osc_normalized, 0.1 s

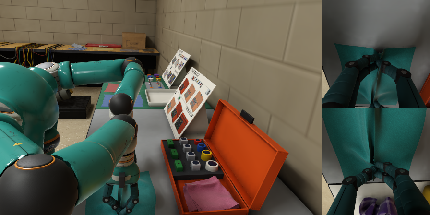R 375 -225 32, -1 0 -100, 100 -1 -1, 0, tips 0 -6 145, 12 6 147, -12 2 145. L 374 -51 31, -1 -1 -100, 100 -1 -1, 0, tips 0 8 145, 12 -3 146, -12 -3 146. Base. Camera 377 -771 518, 16 93 -34, 99 -15 5

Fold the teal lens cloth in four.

[-0.002, 0.004, 0.026, 0.000, 0.000, 0.000, 1.00, 0.000, 0.000, 0.000, 0.000, 0.000, 0.000, 0.000, 0.000, 0.000, 0.000, 0.005, 0.026, 0.000, 0.000, 0.000, 0.99, 0.000, 0.000, 0.000, 0.000, 0.000, 0.000, 0.000, 0.000, 0.000, 0.000, 0.000, 0.000]
